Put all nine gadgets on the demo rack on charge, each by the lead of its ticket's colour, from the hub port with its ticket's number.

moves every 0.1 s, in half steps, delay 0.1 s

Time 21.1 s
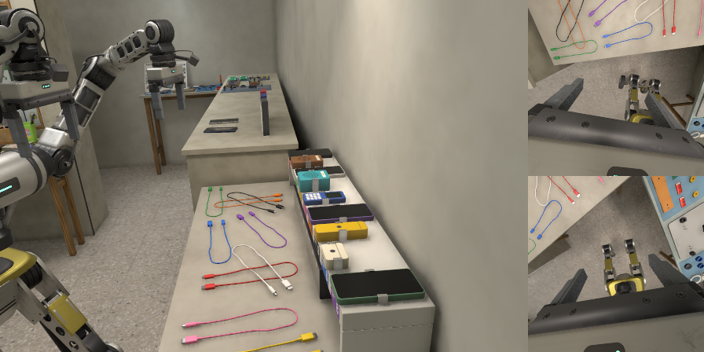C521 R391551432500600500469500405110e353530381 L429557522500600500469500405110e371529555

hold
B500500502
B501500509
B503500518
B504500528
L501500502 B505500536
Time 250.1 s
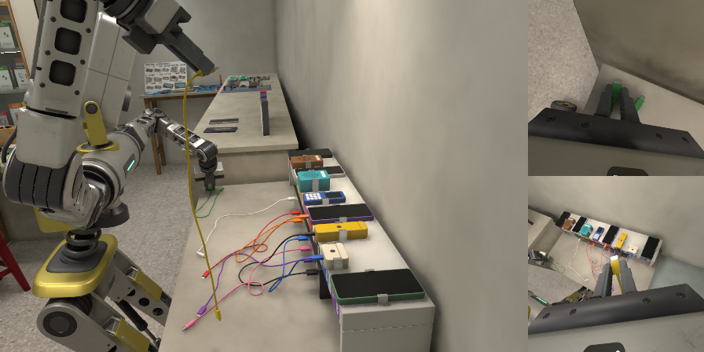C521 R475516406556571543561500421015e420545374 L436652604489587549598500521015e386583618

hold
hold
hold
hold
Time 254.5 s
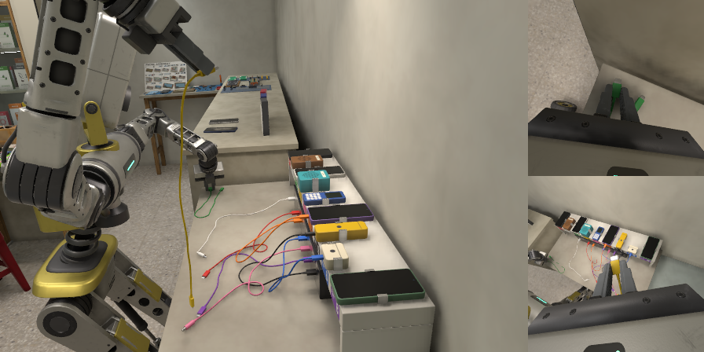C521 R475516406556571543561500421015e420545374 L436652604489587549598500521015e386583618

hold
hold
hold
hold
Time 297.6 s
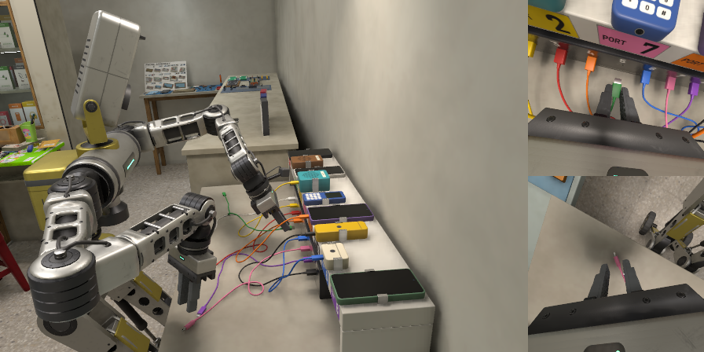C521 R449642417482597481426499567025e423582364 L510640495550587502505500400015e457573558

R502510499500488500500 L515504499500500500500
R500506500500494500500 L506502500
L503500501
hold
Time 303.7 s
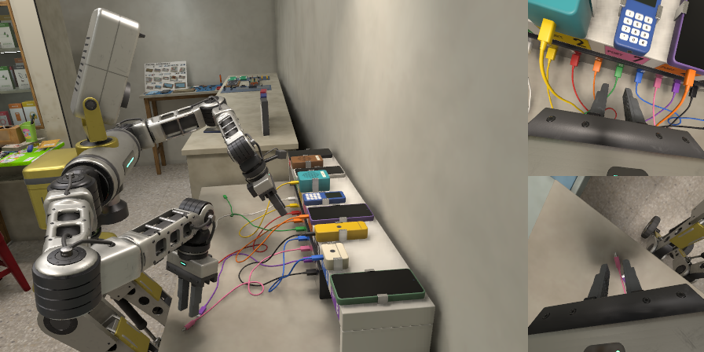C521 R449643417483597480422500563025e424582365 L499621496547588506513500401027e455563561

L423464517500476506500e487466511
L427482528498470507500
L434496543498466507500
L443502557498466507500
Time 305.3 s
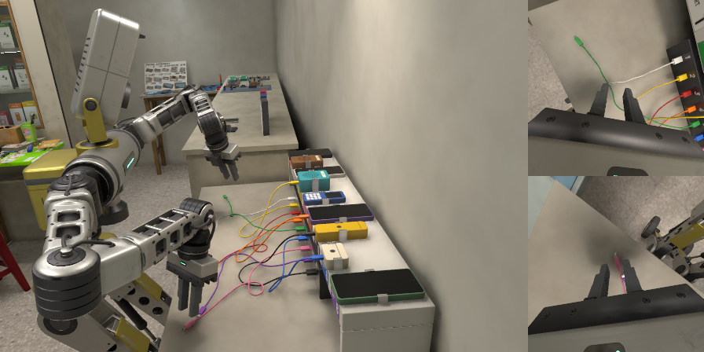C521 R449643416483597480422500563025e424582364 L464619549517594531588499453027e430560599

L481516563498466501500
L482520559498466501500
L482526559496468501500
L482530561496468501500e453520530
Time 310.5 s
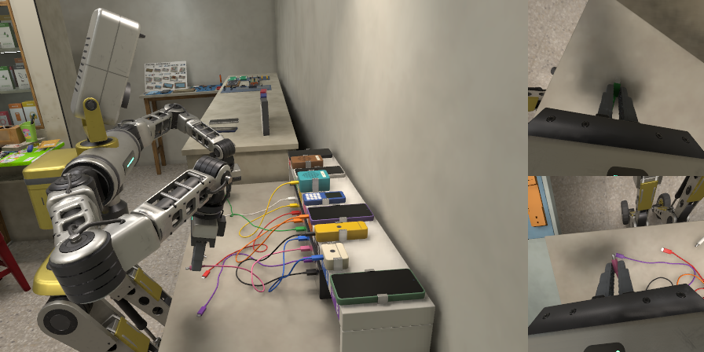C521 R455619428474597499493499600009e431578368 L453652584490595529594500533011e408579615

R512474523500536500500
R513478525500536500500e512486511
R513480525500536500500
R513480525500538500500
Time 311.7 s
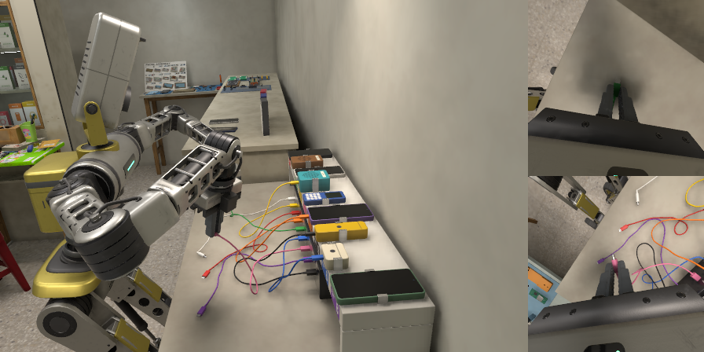C521 R464610445481597518568500573009e439573374 L453652584490595529594500533011e407580615

R516498528502538499500
R516498530502538499500
R516498530500536500500
R516494530500536500500
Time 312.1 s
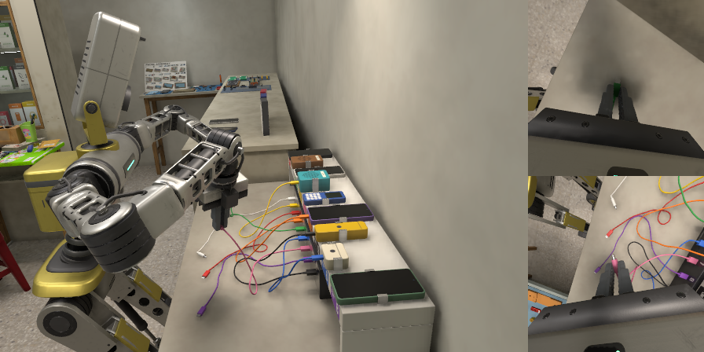C521 R467610450486596522584500554009e441571376 L453652584490595529594500533011e407580615

R515494531500536500500
R517496532503538501500
R518498534503538501500
R520500534500536500500e515484518
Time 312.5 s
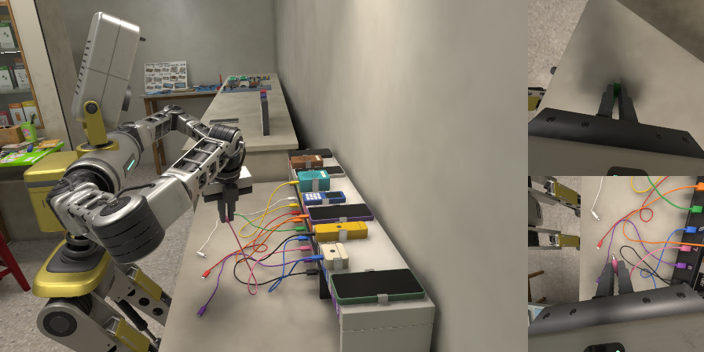C521 R471609457492596526596500529009e444569379 L453652584490595529594500533011e407580615

R520498534500536500500
R520496534500538500500
R517498532502538499500
R519498532502536499500
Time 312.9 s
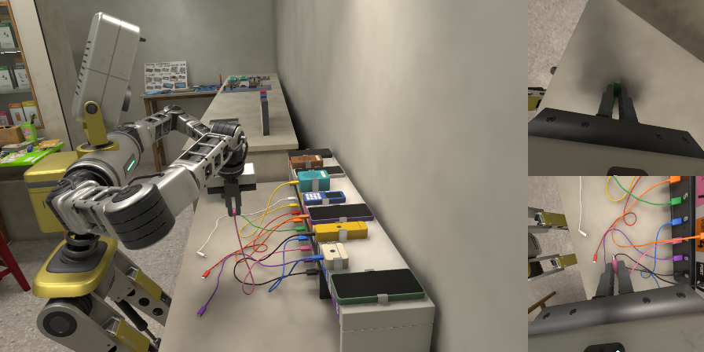C521 R475608464499596527600500502009e448566383 L453652584490595529594500533011e407580615

R519498532500536500500
R522498533500538500500
R522500533502538499500
R520500529502536499500e515480527
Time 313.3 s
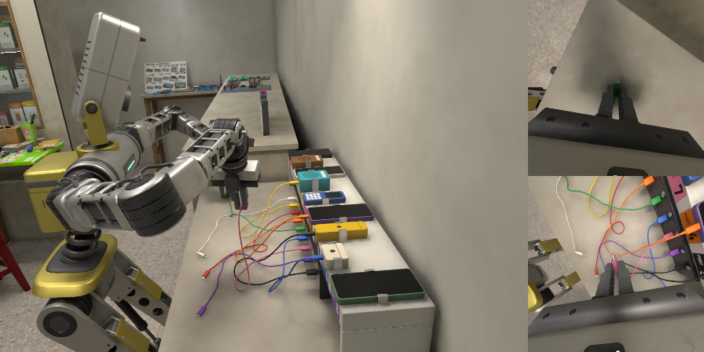C521 R480608471507596527597500475009e452564389 L453652584490595529594500533011e407580615

R520498529500536500500
R520498529500538500500
R522502527500538500500
R522502527500536500500
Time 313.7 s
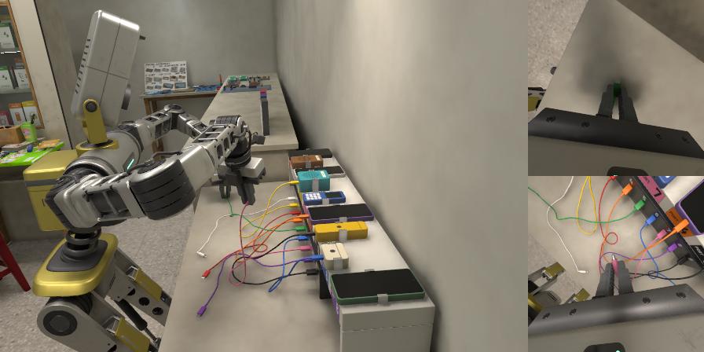C521 R485608478514596524585500447009e455560395 L453652584490595529594500533011e408579615

R522504527500536500500
R520508529500538500500
R520512529500538500500e511486540
R523514530499536498500
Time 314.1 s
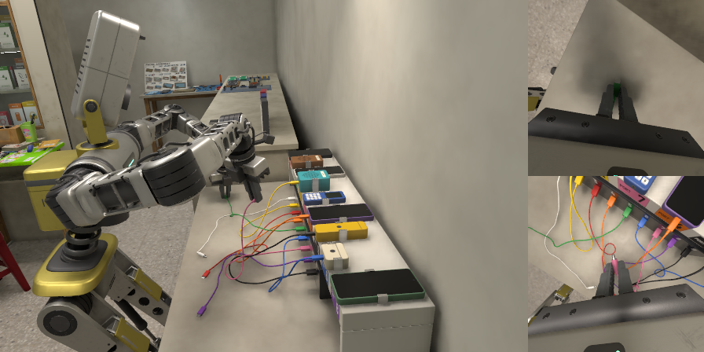C521 R489610483519596519569501428009e458557403 L453652584490595529594500533011e408580615

R525514530501536497500
R527516529502538499500
R527520525500538500500
R531518523500536500500
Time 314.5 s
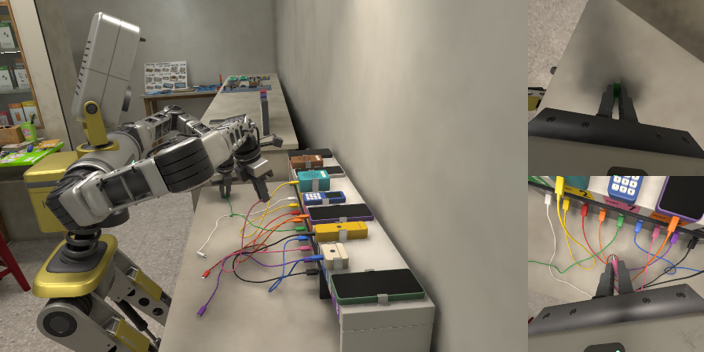C521 R495614490525596512544500410009e462557412 L453652584490595529594500533011e407580615

R535516522500536500500
R538514519500536500500
R544512517500536500500e509498546
R549510515500534500500
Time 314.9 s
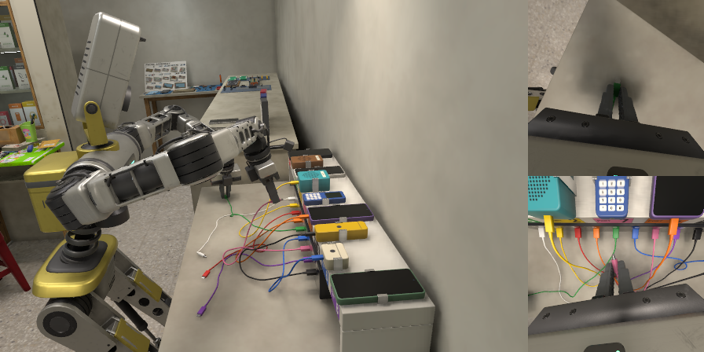C521 R504617494527596505518500402009e464557422 L453652584490595529594500533011e407580615

R551508513500528500500
R540506508500520500500
R528502503501512497500
R515500501501506497500
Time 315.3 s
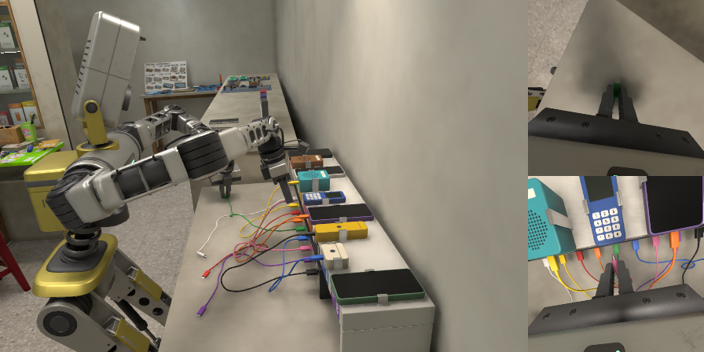C521 R511618495527596502506500400009e466559429 L453652584490595529594500533011e408580615

hold
hold
hold
hold
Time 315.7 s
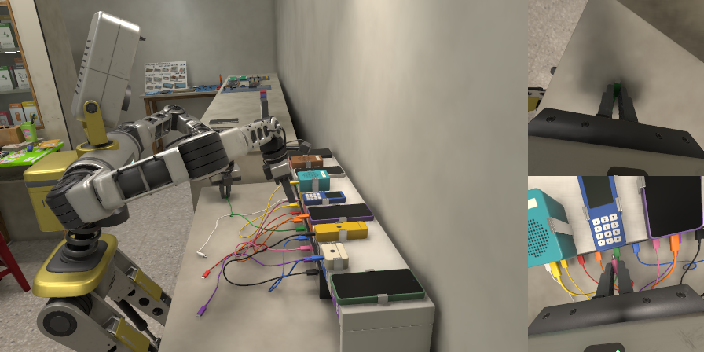C521 R512618495528596502505501400009e466559429 L453652584490595529594500533011e407580615

hold
hold
hold
hold
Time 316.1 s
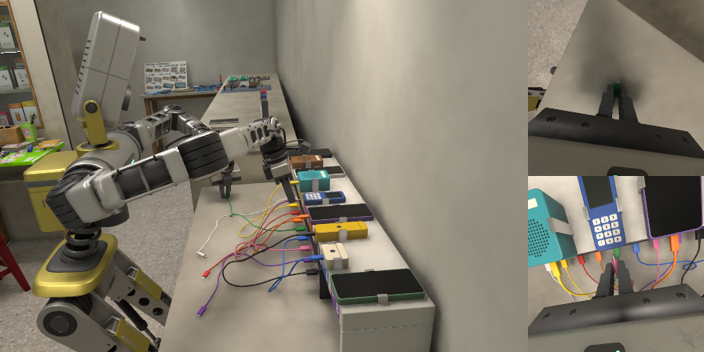C521 R512618495528596502505501400009e466559429 L453652584490595529594500533011e407580615

R502500499497500499500
R504500501
R507500502499500498500
R509500501
hold
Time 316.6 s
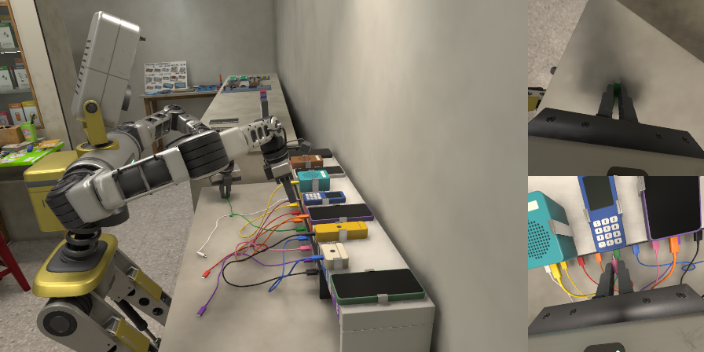C521 R513618495529596501505500400009e466559430 L453652584490595529594500533011e407580615

hold
hold
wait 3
R501500497499502498500
hold
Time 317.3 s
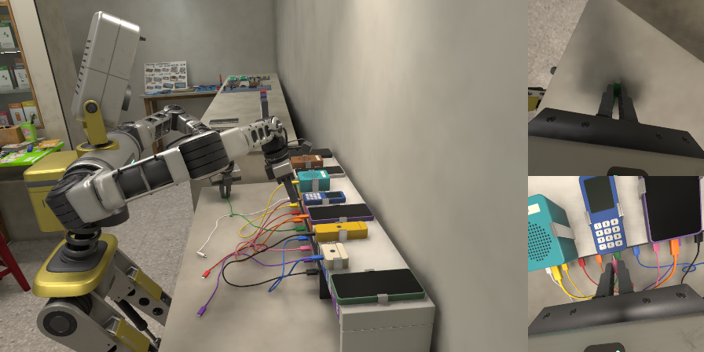C521 R514618495529596501504500400009e466559430 L453652584490595529594500533011e407580615

R504500499
R504500501
R504500501
R504500501
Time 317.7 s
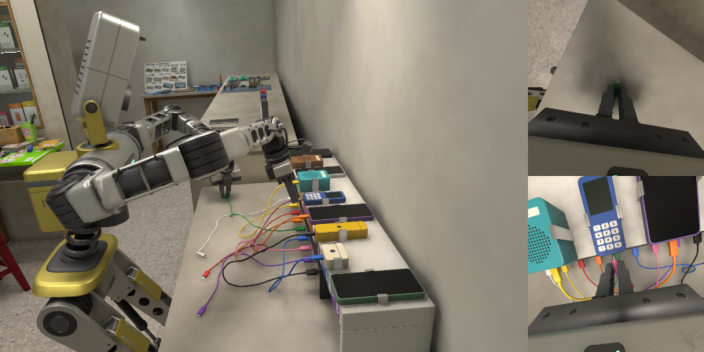C521 R514618495529596501504500400009e466559430 L453652584490595529594500533011e407580615

R504500501
R504500501
R504500501
R506500500
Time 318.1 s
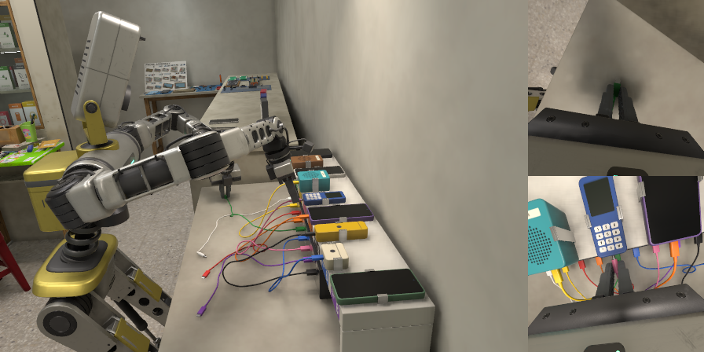C521 R515618495529596501504499400009e466559431 L453652584490595529594500533011e407580615

R509500501
hold
R508500499
R511502501 L502500499
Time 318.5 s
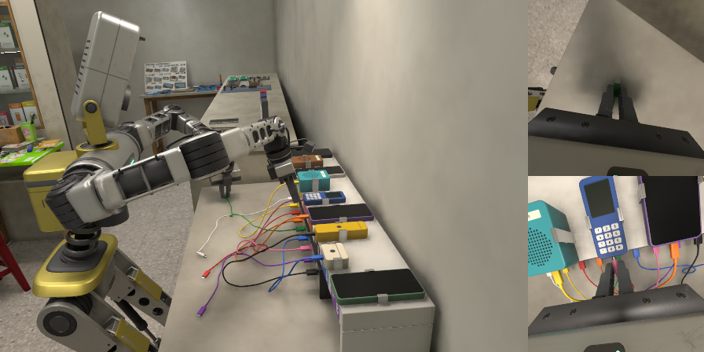C521 R515618495529596500504499400009e466560431 L453652584490595529594500533011e407580615

hold
R511502501
R513502500
R513500500
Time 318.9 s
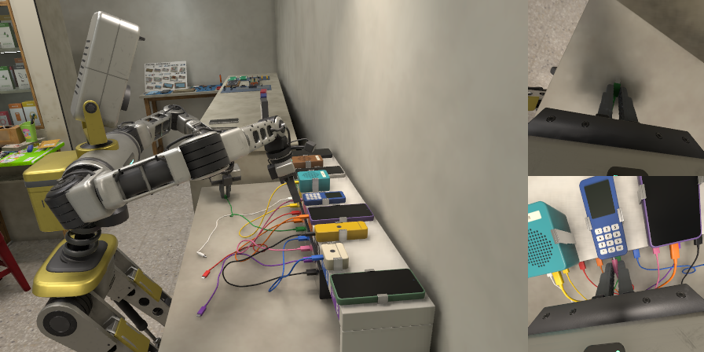C521 R516618495529596500504499400009e466560432 L453652584490595529594500533011e408580615

R513500500
R513500500 L500500500
R513500500
R513500500
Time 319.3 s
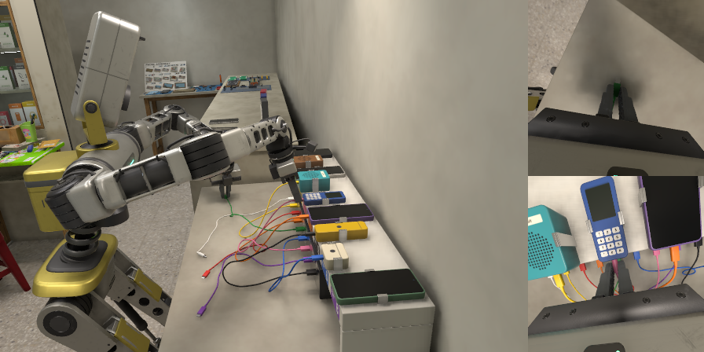C521 R516618495528596500504499400009e466560432 L453652584490595529594500533011e408580615

hold
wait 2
R511502501
R506502500
R502502499
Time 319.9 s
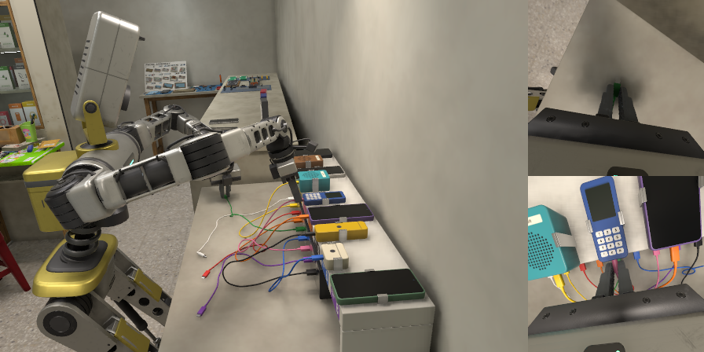C521 R516618495528596500504499400009e466560432 L453652584490595529594500533011e408580615

R500502500
hold
R500500500
hold
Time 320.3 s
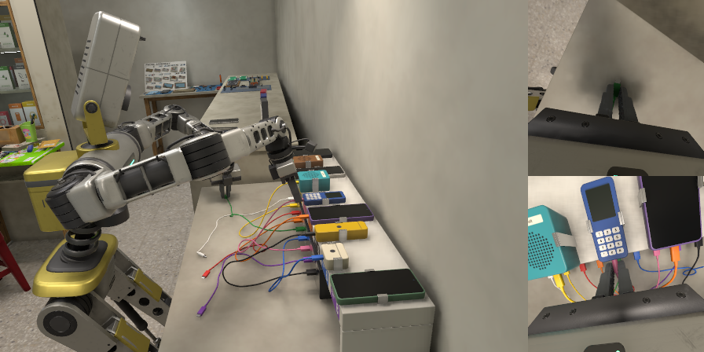C521 R516618495530596501504499400009e466560431 L453652584490595529594500533011e408580615

hold
R500500500500500500517
hold
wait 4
R496492499500498500500 L501492497500502500500
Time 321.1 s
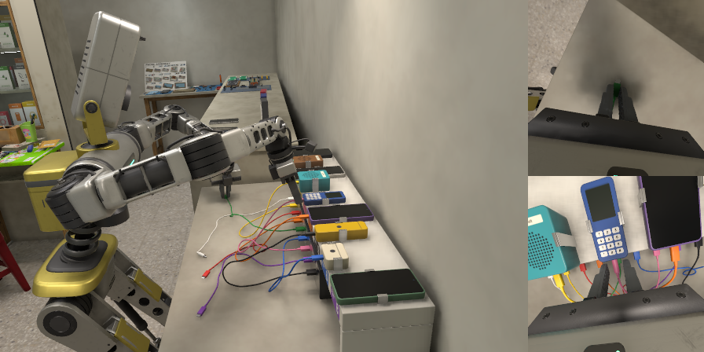C521 R516618495530596501504499400026e466560431 L453652584490595529594500533011e408580615

R491482499 L504478494500506500500
R483464499e491476492 L507458489500510500500
R471454495503502501500 L509442484500514500500
R451458479501508502500 L516434478500522500500
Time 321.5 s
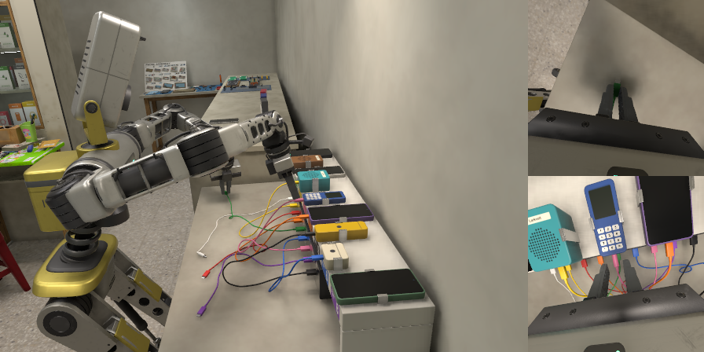C521 R513611495530596501504500400026e465556429 L455644582492595530596500527011e408578615

R438470460501518502500 L520432472500530500500
R435480444501526502500e477468444 L524442471501534502500
R437488437501532502500 L525452468503534501500e527472487
R439492432499534503500 L528460470500534500500
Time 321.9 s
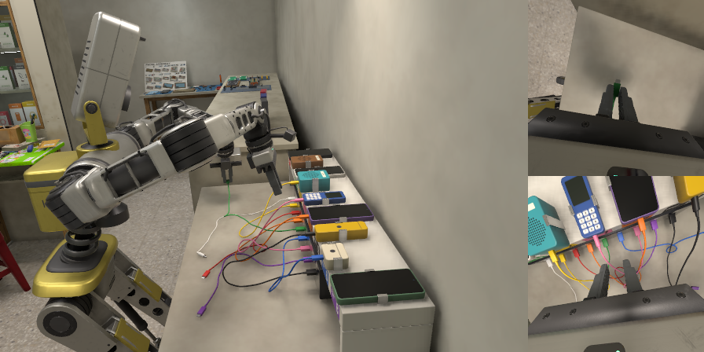C521 R498606483528596496484501401026e460550418 L460630575500595532600500500011e412573612

R441494431499534503500 L526464470500536500500
R446498432499534503500 L527470472500536500500
R449502435501534502500 L527472474500534500500
R451508436501534502500e475492451 L529476473500534500500
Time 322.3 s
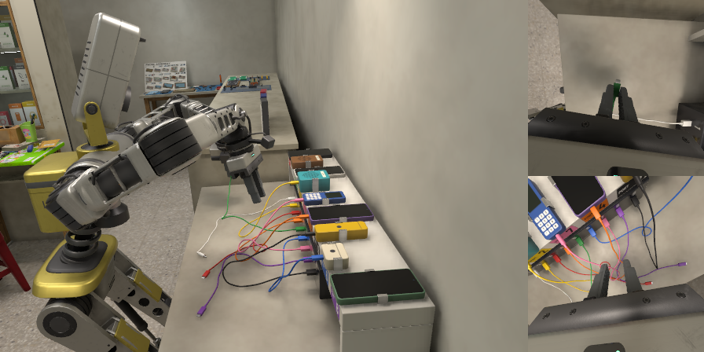C521 R487605470526596490463501407026e454547406 L465624570507595531597500478011e417569610

R454516437501534502500 L529478473500534500500
R456520439501534502500 L531480473500536500500
R461522439499536504500 L531482473500536500500
R464524442499534503500 L532486475500534500500
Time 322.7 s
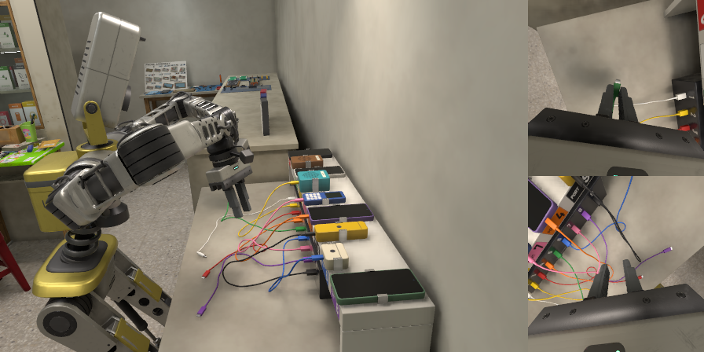C521 R478609457522596485441501419026e449548396 L471620564514595528588501453011e421567607

R466528444501534502500 L532490477499534498500
R467532446501534502500e476512460 L532494475500536500500
R468532448501534502500 L532496475500536500500
R467532452500534500500 L531496473500534500500e517490488
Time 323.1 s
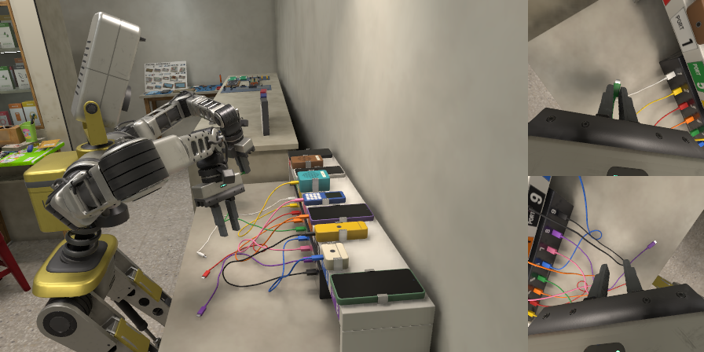C521 R470616446516597480423500436026e444551387 L478618558521595523573501432011e425566604

R468532454500534500500 L531496473500534500500
R467532458498532501500 L535496472500536500500
R468532462498532501500 L535498472499536498500
R469534464500534500500 L537496471499534498500
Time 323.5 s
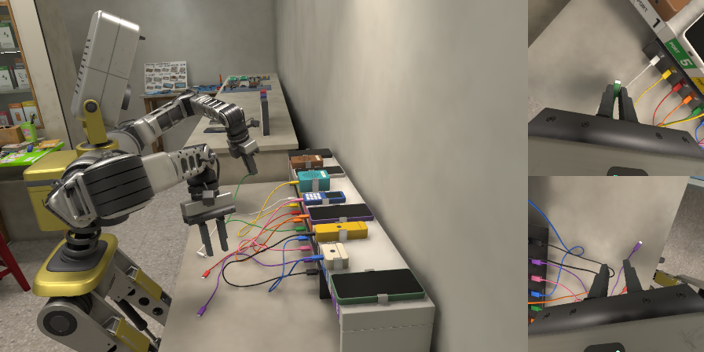C521 R463623436511597476408500460026e441555381 L486617551527595516550500413011e429565602

R468538462500534500500 L537498473500534500500
R471538463501534502500 L541500472500536500500
R472538467500534500500 L544500475500536500500
R477542474500534500500 L547498478500534500500
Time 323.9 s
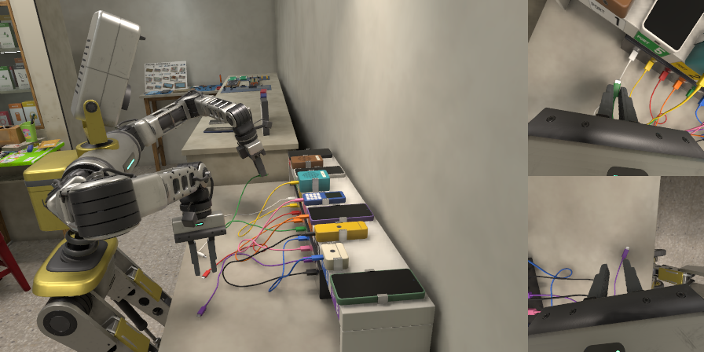C521 R456632428504597475401500485026e436561375 L495617546530595509526501403011e433566598

R483546480500532500500 L553500482500534500500
R492546488500530500500e505532496 L560502490500530500500e522502478
R497544497500524500500e511558494 L561504494499524498500
R500532506e510582492 L544502498499514498500
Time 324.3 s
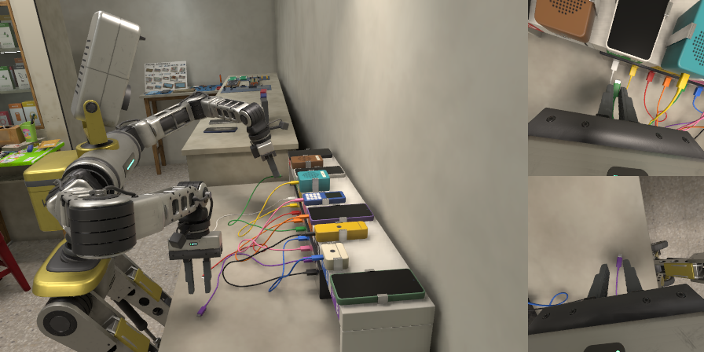C521 R455640427499597474400500503026e437569373 L506617543531595503508500400011e438566593

R501520508501504502500e503594491 L523502501500506500500
R501510502500506500500e492594490 L513500500e506498492
R499506490500508500500e484576489 L511498501500502500500
R499506490499506498500 L506498500
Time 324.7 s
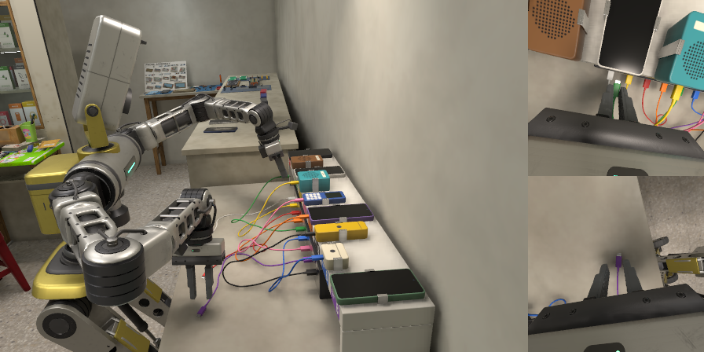C521 R455643427498597475400500508026e436587371 L510617543531595502504500400011e440567591

hold
R503498501500500500500
hold
hold
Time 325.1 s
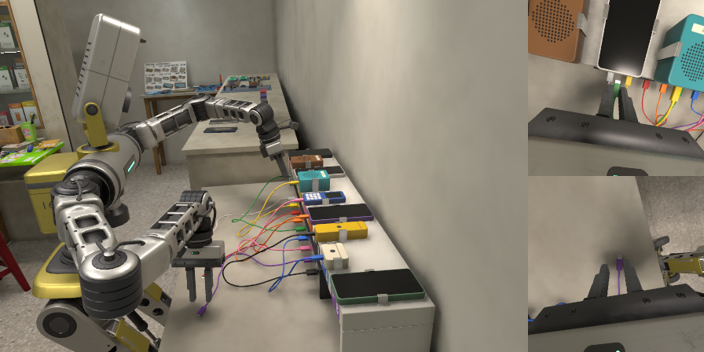C521 R455644426498597474400500509026e436588371 L510618543531595502504500400011e440567591

Re498510501 L503500501
L507498502
L509498501501502502500
L509498501
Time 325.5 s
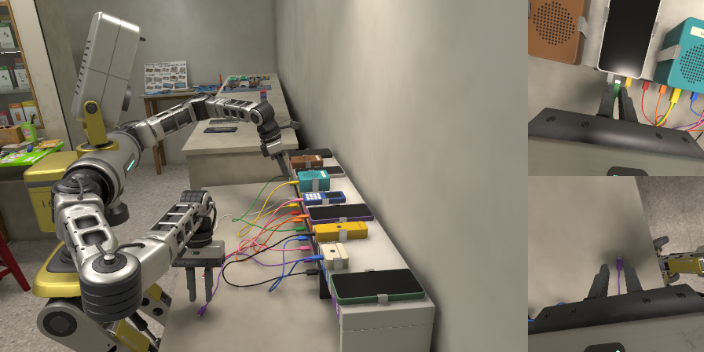C521 R455644426498597474400500509026e435590371 L511618544531595502504501400011e440567591

hold
hold
hold
L501500502
L501500504498498501500
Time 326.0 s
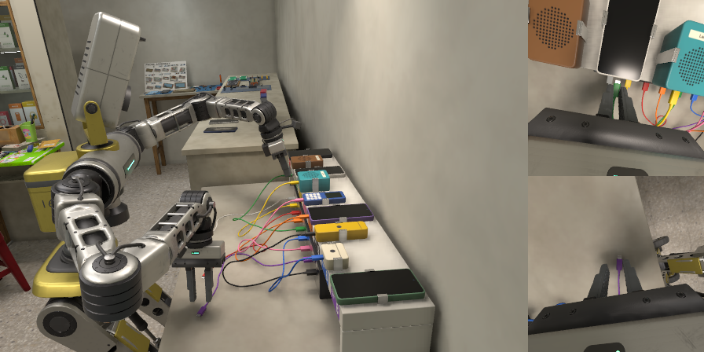C521 R455644426498597475400500509026e435590371 L512617544530595502503501400011e441567590

L503500503
L504500501
L504500499
L504500499
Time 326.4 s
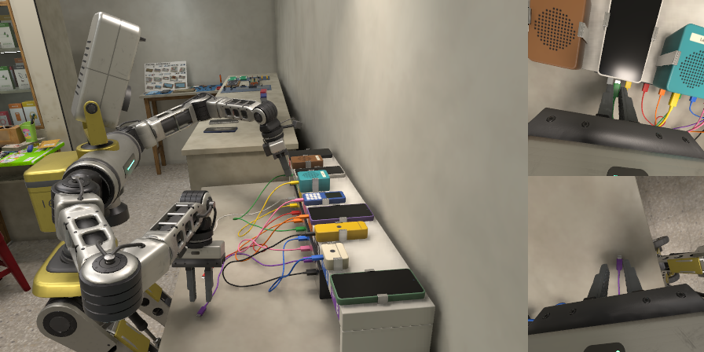C521 R455644426498597475400500509026e435590371 L513617544530595501504500400011e441567590

L506500498
L506500500
L506500500
L508500499
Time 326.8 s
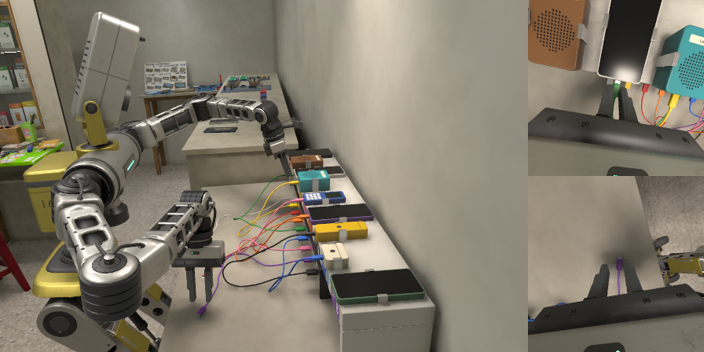C521 R455644426498597475400500509026e435590371 L513617544529596501504500400011e441567590

R500500500
L509500501
L509500501
L511500501
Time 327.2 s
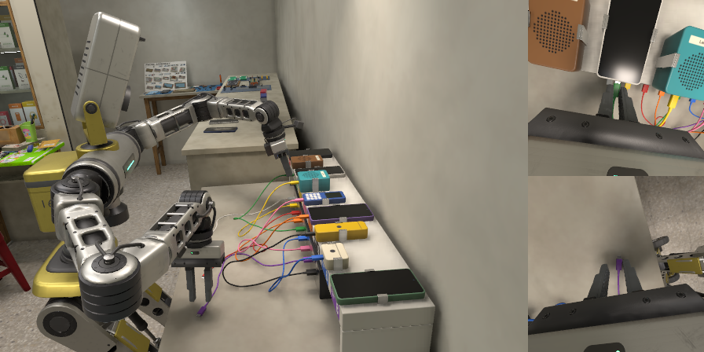C521 R454644426498597475400500509026e435590371 L513617544529596501504500400011e442567589

L513500502
hold
L511500503
L511500503
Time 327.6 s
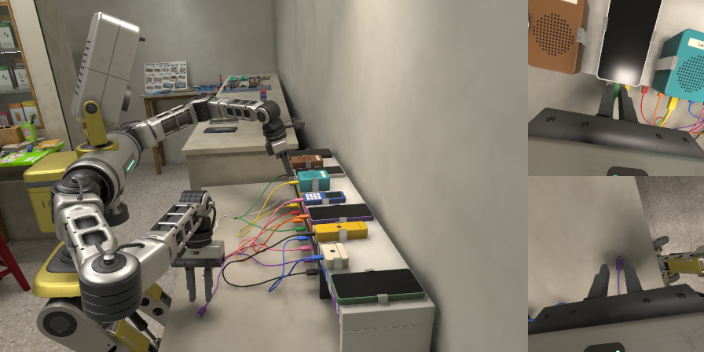C521 R454644426498597475400500509026e435590371 L514617544529596501504500400011e442567589

L513500502
hold
L515500501
L516500503
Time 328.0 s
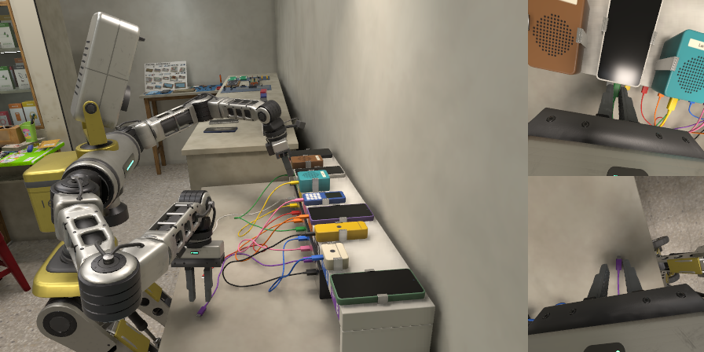C521 R454643426498597475400500509026e435590371 L514617544528596501504500400011e443567588

hold
L516498503
L513498502
L509498501
L504498501
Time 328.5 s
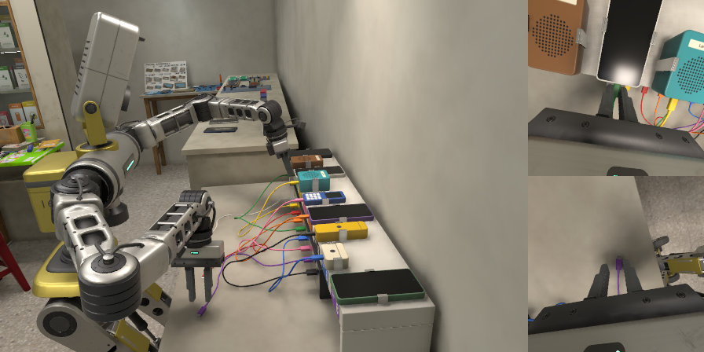C521 R454644426498597475400500509026e435590371 L514617544528596501504500400011e443567588

L503498501
L501498502
hold
hold
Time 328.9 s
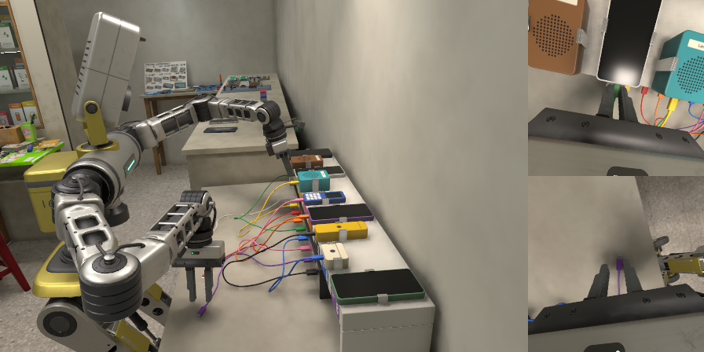C521 R455644426498597475400500509026e435590371 L514617544530596501504500400011e442567589

R501504502e501510502
R499510503e501522504
R499518504e501534504
R497524505e500542506
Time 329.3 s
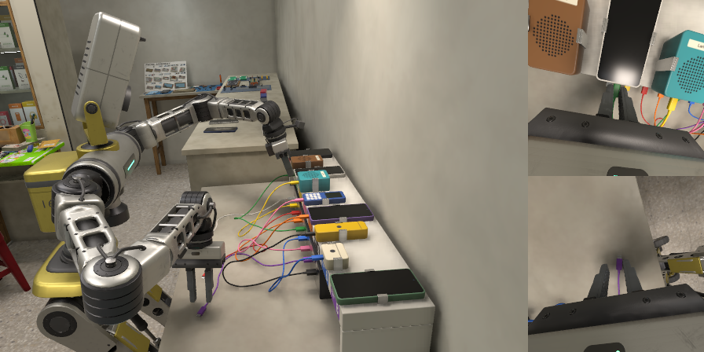C521 R454645427498597475400500509026e435594371 L514617544530595501504500400011e442568589

R496528508e499542509 Le498494501
R496528508e497538509
R497522505
R499514504
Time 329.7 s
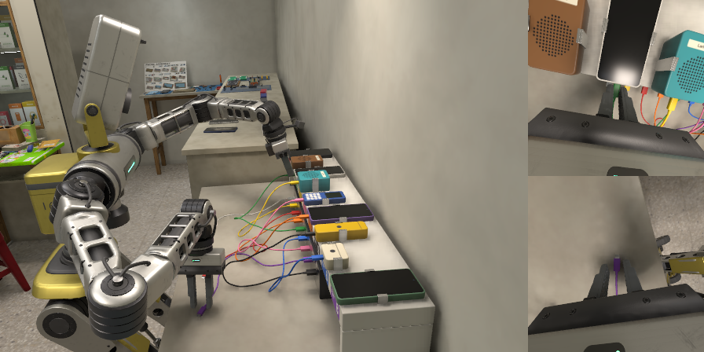C521 R454651428497597474400500509026e435601373 L514617544530595501504500400011e442567589

R501506502
hold
hold
hold
